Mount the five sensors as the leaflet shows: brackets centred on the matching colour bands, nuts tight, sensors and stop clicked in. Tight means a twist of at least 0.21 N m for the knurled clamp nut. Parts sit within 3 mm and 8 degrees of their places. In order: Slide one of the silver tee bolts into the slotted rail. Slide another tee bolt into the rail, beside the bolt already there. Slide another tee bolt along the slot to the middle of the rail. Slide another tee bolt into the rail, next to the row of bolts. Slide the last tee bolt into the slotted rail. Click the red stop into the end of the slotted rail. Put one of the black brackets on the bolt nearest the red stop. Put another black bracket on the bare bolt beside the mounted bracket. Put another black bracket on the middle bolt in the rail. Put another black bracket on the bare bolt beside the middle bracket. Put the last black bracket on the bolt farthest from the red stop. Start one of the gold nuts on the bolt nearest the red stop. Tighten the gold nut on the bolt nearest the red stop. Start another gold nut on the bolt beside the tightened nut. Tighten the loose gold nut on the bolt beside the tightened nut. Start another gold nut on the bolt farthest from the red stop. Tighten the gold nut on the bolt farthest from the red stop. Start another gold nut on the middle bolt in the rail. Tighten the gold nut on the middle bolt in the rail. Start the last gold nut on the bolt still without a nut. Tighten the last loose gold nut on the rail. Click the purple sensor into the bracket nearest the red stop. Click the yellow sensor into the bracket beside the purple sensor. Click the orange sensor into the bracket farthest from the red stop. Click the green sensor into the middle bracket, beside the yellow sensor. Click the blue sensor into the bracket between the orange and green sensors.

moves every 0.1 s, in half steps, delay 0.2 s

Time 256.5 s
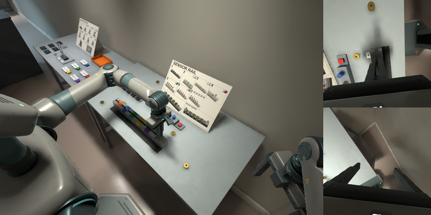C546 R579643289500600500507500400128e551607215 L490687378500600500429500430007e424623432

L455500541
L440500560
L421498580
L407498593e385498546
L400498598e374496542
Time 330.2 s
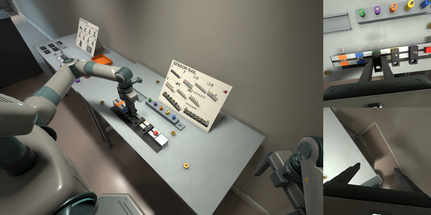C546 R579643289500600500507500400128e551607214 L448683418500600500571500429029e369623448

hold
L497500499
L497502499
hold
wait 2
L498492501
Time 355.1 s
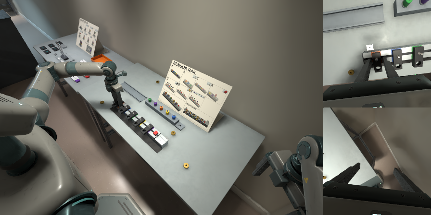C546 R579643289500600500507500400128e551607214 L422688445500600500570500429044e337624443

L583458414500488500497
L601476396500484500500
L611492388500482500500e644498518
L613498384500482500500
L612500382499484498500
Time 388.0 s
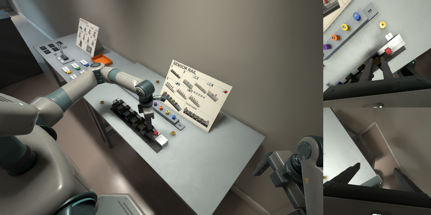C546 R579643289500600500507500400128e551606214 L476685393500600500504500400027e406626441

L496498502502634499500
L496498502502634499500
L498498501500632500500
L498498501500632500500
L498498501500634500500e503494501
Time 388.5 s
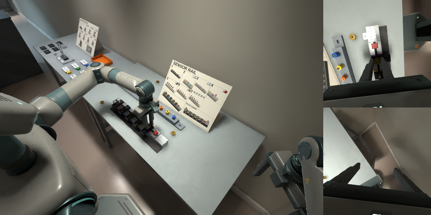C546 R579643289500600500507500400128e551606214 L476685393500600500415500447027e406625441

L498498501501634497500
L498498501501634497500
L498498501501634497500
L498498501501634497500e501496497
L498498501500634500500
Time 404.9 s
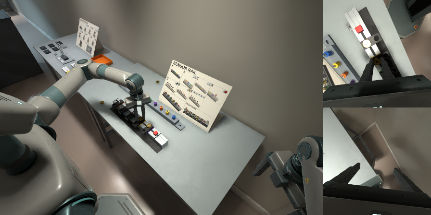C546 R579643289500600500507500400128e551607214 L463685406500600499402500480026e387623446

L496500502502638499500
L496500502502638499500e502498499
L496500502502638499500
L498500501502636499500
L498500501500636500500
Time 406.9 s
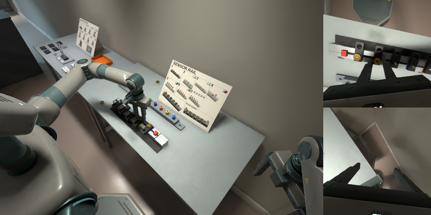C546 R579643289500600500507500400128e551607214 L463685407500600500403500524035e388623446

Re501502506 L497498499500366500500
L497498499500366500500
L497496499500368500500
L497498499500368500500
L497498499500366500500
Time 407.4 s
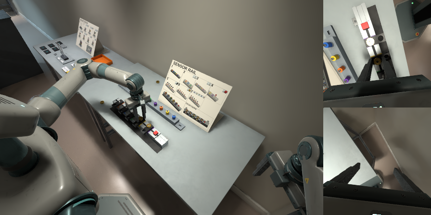C546 R579643289500600500507500400128e551607215 L463685407500600500430500428035e388622446

L498498501500366500500
L498500501500366500500
L498498501500368500500e502498499
Re503500507 L497498499500368500500
L497498499500366500500e502496499
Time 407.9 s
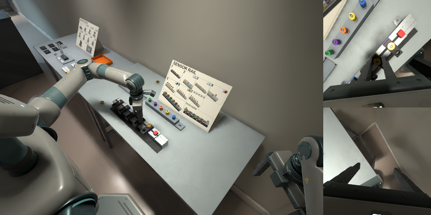C546 R579643289500600500507500400128e551606214 L463685407500600500527500404035e388623446

Re503512507 L496502497500366500500
L498496501499366498500e500496500
L497500499499368498500
L498496501499370498500
L497498499500404500500
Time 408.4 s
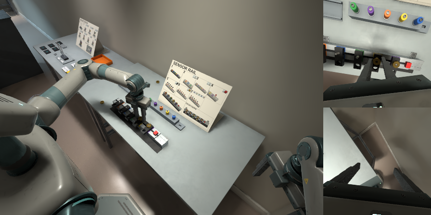C546 R579643289500600500507500400128e551607215 L463685407500600500597500474035e388623446

L496498500500448500500
hold
hold
hold
L498500501500548500483
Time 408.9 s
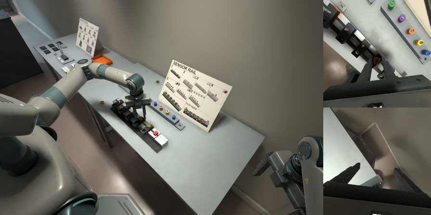C546 R579643289500600500507500400128e551607215 L463684407500600500598500517035e388623446

L498500501500594500500
L498500501500624500500e502500499
L500500500499630498500
L500500500499632498500
L500500500500632500500
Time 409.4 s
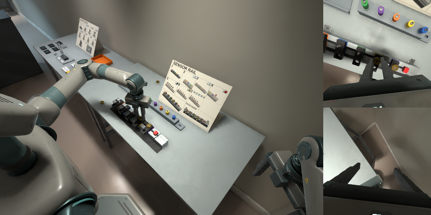C546 R579643289500600500507500400128e551607215 L463684407500600500589500454026e388623446

L498500501502634499500e503496501
Re502504504 L498500501502634499500
L498500501499632498500
L498500501500632500500
L498500501502632499500
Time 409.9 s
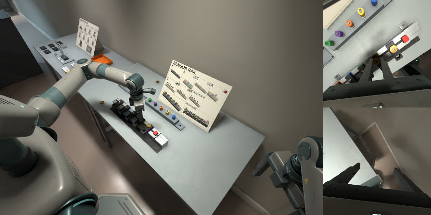C546 R579643289500600500507500400128e551607215 L463685407500600500505500400026e388622446

L500500500502634499500
L500500500502634499500
L500500500499632498500
L498500501501632497500
L498500501501632497500
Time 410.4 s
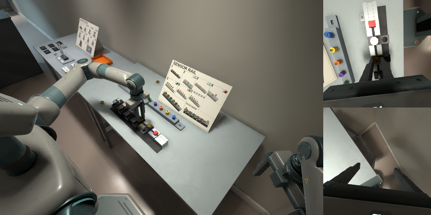C546 R579643289500600500507500400128e551607215 L463685406499600500417499445026e388623446

L500500500501632497500
L500500500499632498500e498498501
L500500500499634498500
L498500501501634497500
L498500501501632497500
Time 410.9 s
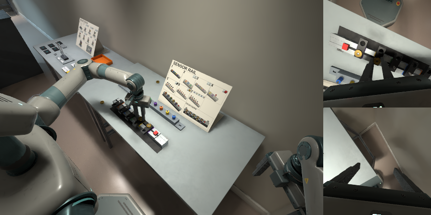C546 R579643289500600500507500400128e551607215 L463685406499600499410500543026e388623446

L498500501501632497500
L498500501499632498500e500498500
L498500501499634498500
L497500499500630500500
L497500499502598499500
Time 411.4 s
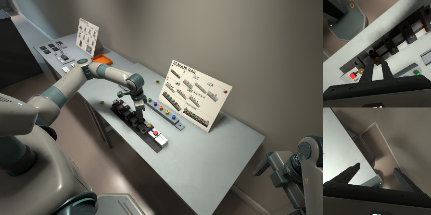C546 R579643289500600500507500400128e551608215 L463685406500600499491501600026e388623446

L497500499500552500515
L498500501499484498509
L498500501499424498500
L497498499500386500500e500500500
L497498499500372500500
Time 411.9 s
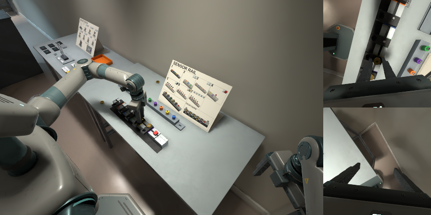C546 R579643289500600500507500400128e551608215 L463685407500600500515500599035e388623446

L497498499500368500500
L497500499500366500500e503500501
Re502504510 L498498501500366500500
L498496501500368500500
L498496501500368500500
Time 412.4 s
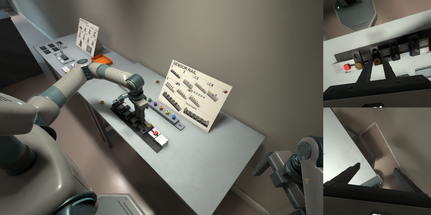C546 R579644289500600500507500400128e551608215 L463685406500600500424500565035e388623446

L497498499500368500500
L497500499500366500500
L497498499500368500500e500502500
Re503500505 L497500499500368500500
L496498500500368500500e498500501
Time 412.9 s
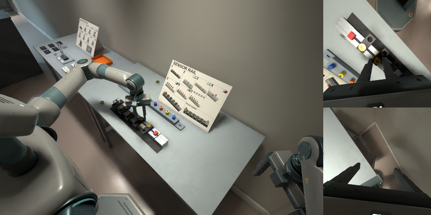C546 R579643289500600500507500400128e551607214 L463685406500600500405500467035e388623446

L496500500500366500500
L498496501500366500500
L498500501500368500500e503498501
Re502506504 L498500501500368500500
L497498499500368500500
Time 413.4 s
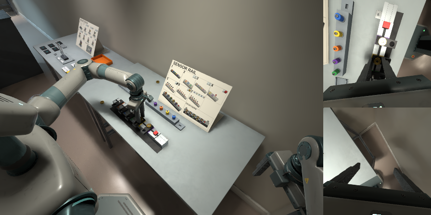C546 R579643289500600500507500400128e551607215 L463685406500600500480500402035e388623446

L497494499499368498500
L496500497497368499500
L498498501499366498500
L498498501500366500500
L498498501500368500500
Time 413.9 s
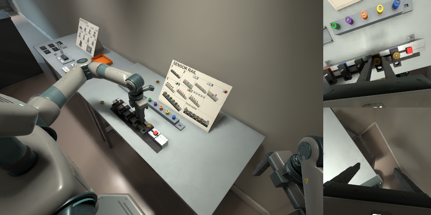C546 R579643289500600500507500400128e551607215 L463685407500600500574500433035e388623446

L497500499498368501500
L497500499500396500500
L496500500500440500500
hold
hold
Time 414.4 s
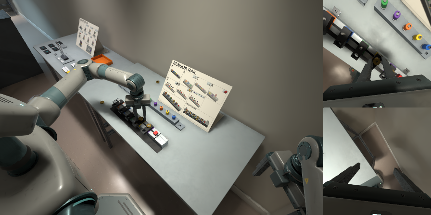C546 R579643289500600500507500400128e551607215 L463685406500600500599500513035e388624446

hold
L497498499500508500483
L497498499500546500500e498496501
L497498499500590500500
L498498501500620500500
L497498499500630500500
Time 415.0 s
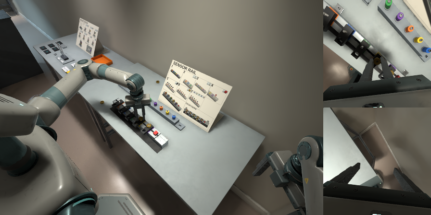C546 R579643289500600500507500400128e551606214 L463685406500600500600500499027e388623446

L498498501500632500500
L498498501500632500500
L498498501500632500500e501496502
L497498499500632500500
L496498500501632497500
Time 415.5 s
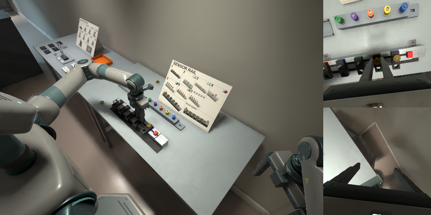C546 R579643289500600500507500400128e551607214 L463685406500600500553500415027e388623446

L496498502501632497500
L496498502502634499500e498500501
L498498501502634499500
L498498501502632499500
L498500501500632500500e502498499
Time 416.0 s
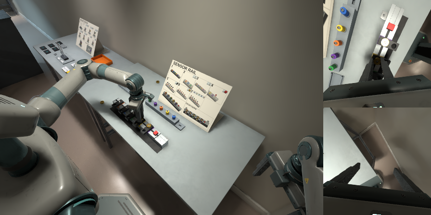C546 R579643289500600500507500400128e551607215 L463685406500600500454500411027e388623446

Re501500502 L498500501500632500500
L498500501502632499500e503496501
Re503506505 L498498501501632497500
L500498500501632497500
L500498500499632498500
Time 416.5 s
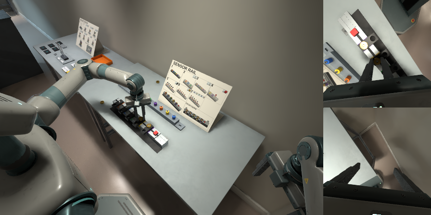C546 R579644289500600500507500400128e551608215 L463685406500600500400500494027e388623446

L498500501499632498500
L498498501499632498500
L498498501500632500500
L498498501502634499500
L497498499502634499500
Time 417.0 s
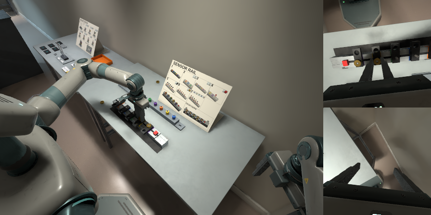C546 R579643289500600500507500400128e551607215 L463685407500600499444500583027e388623446

L497500499499630498500
L497500499500596500500
L498500501500552500514
L498500501500484500508e502496499
Re503504505 L496498500500426500500
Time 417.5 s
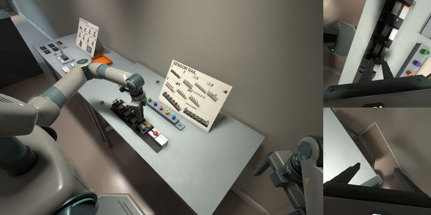C546 R579643289500600500507500400128e551607215 L463685406500600500531500595028e388623446

L496498500500386500500e498498501
L496500500500372500500
L498496501500368500500
L497498499500366500500e503498501
Re502504504 L497498499500366500500
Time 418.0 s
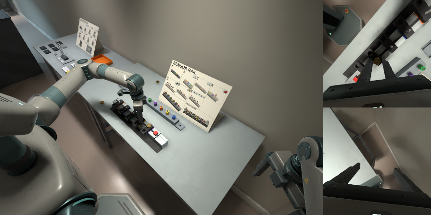C546 R579643289500600500507500400128e551607215 L463685407500600500467500594035e388623446

L497498499500368500500
L499496498500368500500
L497500499500368500500
L498498501500368500500
L498498501500368500500
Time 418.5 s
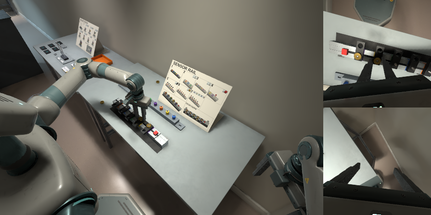C546 R579643289500600500507500400128e551607215 L463685406500600500402500520035e388622446

L496500500500368500500
L496498500500368500500
L497498499500368500500
L497498499500368500500e504498500
Re502498504 L497498499500368500500
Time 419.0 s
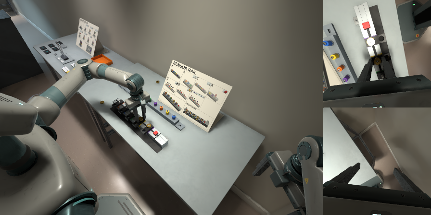C546 R579643289500600500507500400128e551607215 L463685407500600500433500426035e388623446

L497498499500368500500
L498496501500368500500
L497502499498366501500
L498498501499366498500
L498498501499368498500
